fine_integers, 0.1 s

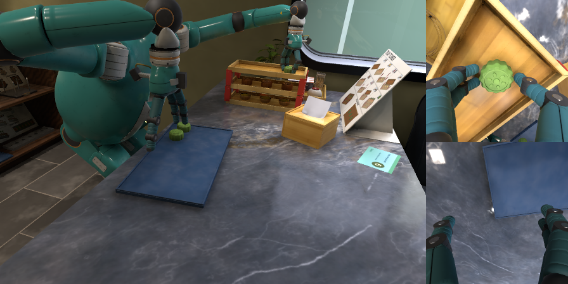R 382 -419 187, 0 0 -100, 0 100 0, 126, tips 0 -75 146, 12 74 147, -12 74 147. L 578 380 171, 0 0 -100, 57 -82 0, 52, tips 0 35 145, 12 -35 147, -12 -34 146. Base. Camera 660 -966 472, -26 85 -46, 95 31 4
38217,-41908,18708,-2,31409,-1,12610,0,-7490,14558,1151,7364,14674,-1151,7364,14674,57791,38028,17121,29931,9453,41,5211,0,3491,14543,1151,-3460,14651,-1152,-3401,14623,0,0,0

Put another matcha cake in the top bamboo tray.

38218,-41909,18710,0,31409,-1,12610,0,-7487,14559,1152,7360,14675,-1151,7360,14675,57788,38055,17103,29931,9453,39,5983,0,3944,14542,1152,-3810,14652,-1152,-3801,14623,7,-22,-1
